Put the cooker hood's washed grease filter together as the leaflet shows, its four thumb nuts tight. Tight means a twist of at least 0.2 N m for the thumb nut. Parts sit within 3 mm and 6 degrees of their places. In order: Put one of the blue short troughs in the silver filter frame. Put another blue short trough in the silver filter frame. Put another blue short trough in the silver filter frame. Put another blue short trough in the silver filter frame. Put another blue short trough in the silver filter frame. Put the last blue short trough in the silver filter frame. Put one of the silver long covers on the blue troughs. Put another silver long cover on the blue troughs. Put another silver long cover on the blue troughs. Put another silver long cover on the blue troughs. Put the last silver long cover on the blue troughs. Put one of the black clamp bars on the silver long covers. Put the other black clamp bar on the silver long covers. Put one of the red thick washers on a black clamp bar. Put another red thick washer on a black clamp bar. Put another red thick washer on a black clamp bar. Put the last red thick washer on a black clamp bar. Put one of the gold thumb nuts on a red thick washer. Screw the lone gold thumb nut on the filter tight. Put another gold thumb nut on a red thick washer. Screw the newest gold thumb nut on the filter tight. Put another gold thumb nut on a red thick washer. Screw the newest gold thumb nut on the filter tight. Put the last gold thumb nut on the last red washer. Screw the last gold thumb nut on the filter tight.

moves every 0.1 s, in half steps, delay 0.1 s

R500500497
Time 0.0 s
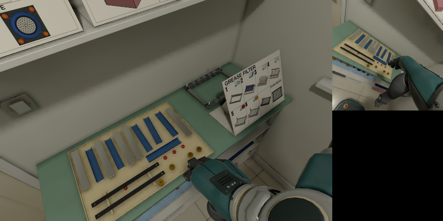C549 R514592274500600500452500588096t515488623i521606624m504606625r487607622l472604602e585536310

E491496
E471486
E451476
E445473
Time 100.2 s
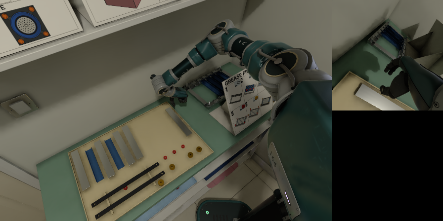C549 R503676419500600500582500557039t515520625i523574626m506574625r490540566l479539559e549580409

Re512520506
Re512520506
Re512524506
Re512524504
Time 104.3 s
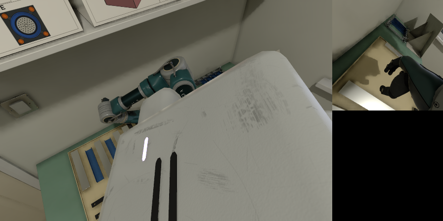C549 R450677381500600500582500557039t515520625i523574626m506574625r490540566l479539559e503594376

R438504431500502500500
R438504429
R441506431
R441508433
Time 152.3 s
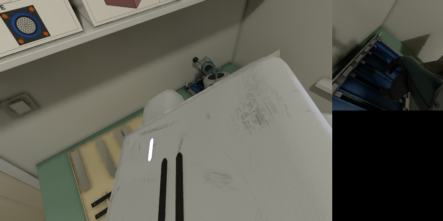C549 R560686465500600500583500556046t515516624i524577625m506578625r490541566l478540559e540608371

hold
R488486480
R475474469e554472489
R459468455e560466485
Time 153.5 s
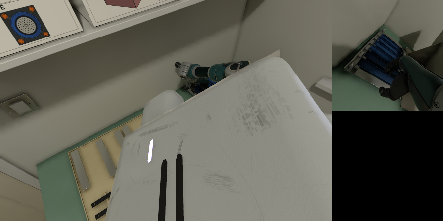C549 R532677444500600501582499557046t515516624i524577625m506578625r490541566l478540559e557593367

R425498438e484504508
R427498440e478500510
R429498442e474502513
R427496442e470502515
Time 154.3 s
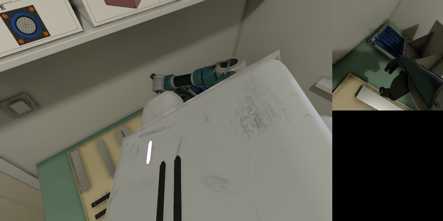C549 R501676419500600501583499556046t515516624i524577625m506578625r490541566l478540559e548594371

R427498442e440482521
R427498440e432476521
R427500440
R427502442
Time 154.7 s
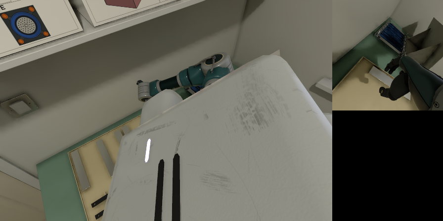C549 R486676407500600501582500557046t515516624i524577625m506578625r490541566l478540559e536591375

R427502442
R427504442
R427502442
R427502444
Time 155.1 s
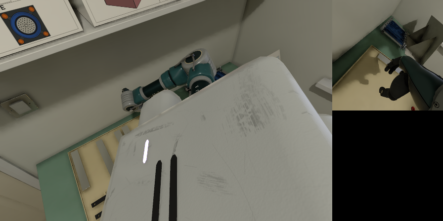C549 R470677395500600500582499557046t515516624i524577625m506578625r490541566l478540559e520589378

R427502444
R427502444
R429502446
R429504444
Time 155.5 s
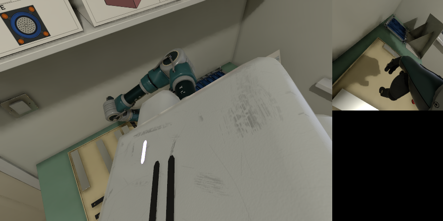C549 R453678384500600500583499556046t515516624i524577625m506578625r490541566l478540559e502587377

R429502442
R429502442
R431500441
R431500441
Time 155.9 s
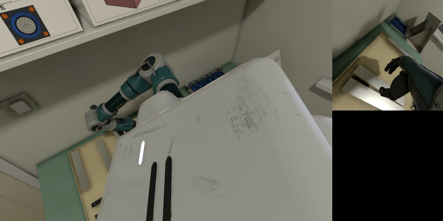C549 R438679372500600500583499556046t515516624i524577625m506578625r490541566l478540559e484588372

R429498444
R429496446
R431498443
R431498441
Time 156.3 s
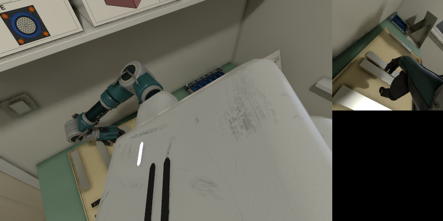C549 R422679360501600500583499556046t515516624i524577625m506578625r490541566l478540559e468590364

R431498439e431508441
R429502442
R427502442
R427502442
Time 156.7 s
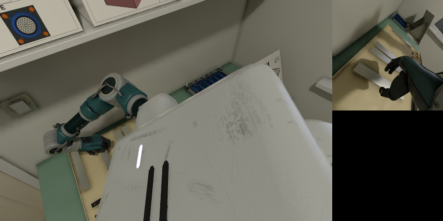C549 R406679348501600500583499556046t515516624i524577625m506578625r490541566l478540559e454592352

R429504444
R431510445
R437516449
R457520461
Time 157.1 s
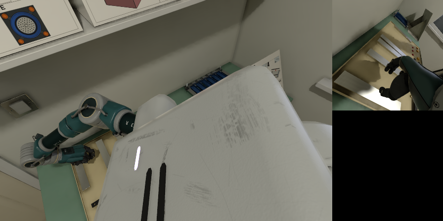C549 R390681337501600500583499556046t515516624i524577625m506578625r490541566l478540559e442597334

R477518476
R494512490
hold
hold
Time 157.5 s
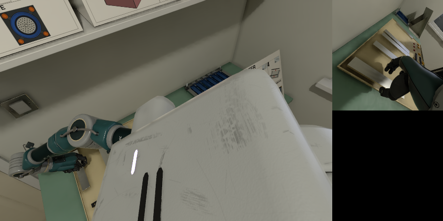C549 R383685331501600500583499556046t515516624i524577625m506578625r490541566l478540559e437603323

hold
hold
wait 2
R506498500
hold
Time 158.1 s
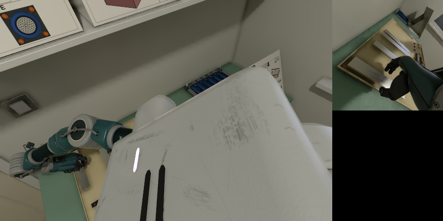C549 R383685331500600500582500557046t515516624i524577625m506578625r490541566l478540559e437603323

hold
hold
hold
Re504516498
Re506524502
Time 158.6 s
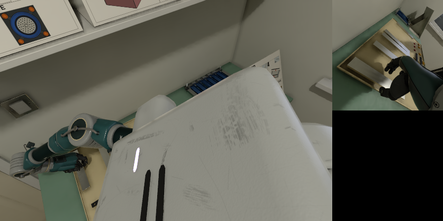C549 R384685331500600500582500557046t515516624i524577625m506578625r490541566l478540559e437603323

R506498500e508528502
Re508526498
Re506526496
Re506528496
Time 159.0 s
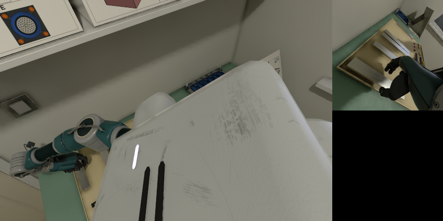C549 R384685331500600500582500557046t515516624i524577625m506578625r490541566l478540559e439607325

Re506526494
Re504524492
hold
hold
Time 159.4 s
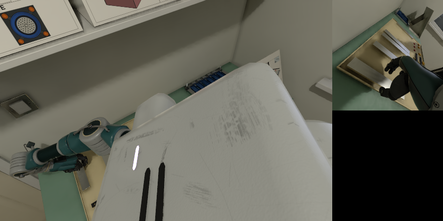C549 R384685331500600500583500556046t515516624i524577625m506578625r490541566l478540559e441612325

hold
hold
R504502500t500505500i500498500m500498500r500500499l501500500
R504506502t500502500
R504508502t500502500i500499500m500499500
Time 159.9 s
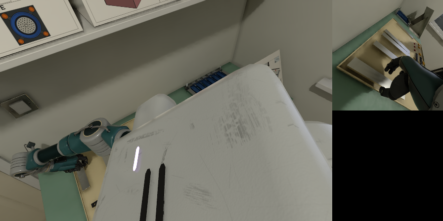C549 R384685332500600500582500557044t515518624i524577625m506577625r490541566l479540559e441613325

R504508502500502502500t500507499i500496499m500496499r500500499l500500499
R504510502t500501500i500499500m500499500r500499500l500499500
R504510500t500506500i500497500m500497500r500500499l500500499
R504510496t500497501i500500501m500500501r500500501l500500501
